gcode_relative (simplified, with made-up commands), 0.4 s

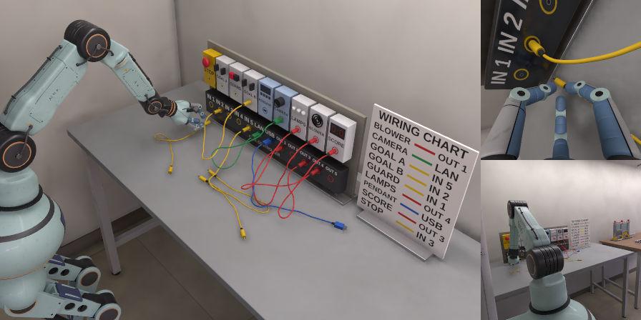R 653 123 36, 79 6 -61, -61 -5 -79, 17, tips 0 -16 146, 14 8 146, -14 8 147. Base. Camera -138 -1333 1044, 45 67 -59, 83 -56 -1

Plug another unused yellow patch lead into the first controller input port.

G91 G1 X5.6 Y0.7 Z-1.3
